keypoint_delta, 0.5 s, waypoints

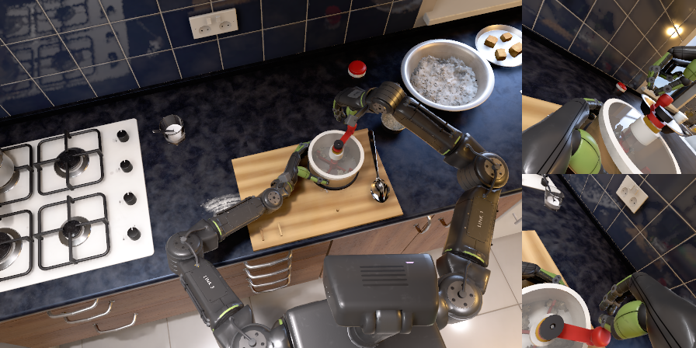R 199 1088 727, 0 100 0, -62 0 78, 4, tips 16 38 124, 24 56 125, 6 57 125, -10 40 66, -22 39 59. L 134 1196 643, 94 26 23, 24 0 -97, 96, tips 15 27 114, 21 -114 120, 4 -113 121, -12 -112 118, -28 -105 102. Base. Camera 1263, -4 89 45, 100 4 0

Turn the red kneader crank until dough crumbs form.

R558501405503500496497500503t499499500i500501500m500500500r500500500l500500500 L502500500500500499501499499t501499500i500507503m500501500r500500500l500500500 B500500500
